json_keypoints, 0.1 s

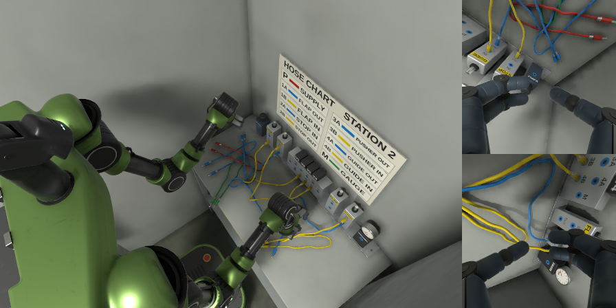R 552 -155 146, 60 -1 -80, 74 38 55, 23, tips 0 -21 130, 12 19 130, -12 19 131. L 572 333 244, 39 0 -92, -46 87 -20, 25, tips 0 22 130, 12 -20 131, -12 -20 131. Base. Camera 212 -380 1277, 22 48 -85, 83 -54 -10
{"right": {"points": [479.9, -154.1, 241.8, 536.2, -163.0, 134.0, 568.2, -146.6, 158.0], "thumb": [0.0, -20.9, 129.6], "index": [11.5, 19.5, 130.4], "middle": [-11.5, 19.4, 130.8]}, "left": {"points": [525.8, 332.9, 354.1, 562.1, 352.1, 239.2, 582.7, 313.6, 247.9], "thumb": [0.0, 21.6, 129.9], "index": [11.5, -20.0, 131.0], "middle": [-11.5, -20.1, 130.6]}, "base": [0.0, 0.0, 0.000]}

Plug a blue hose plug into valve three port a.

{"right": {"points": [466.0, -156.5, 238.8, 522.3, -161.3, 130.7, 555.7, -152.2, 156.3], "thumb": [0.0, -20.6, 129.5], "index": [11.5, 18.9, 130.2], "middle": [-11.5, 19.1, 130.7]}, "left": {"points": [525.9, 332.8, 354.0, 562.2, 352.1, 239.0, 582.8, 313.6, 247.7], "thumb": [0.0, 21.7, 129.8], "index": [11.5, -20.1, 131.0], "middle": [-11.5, -20.2, 130.5]}, "base": [-0.1, 0.0, 0.000]}
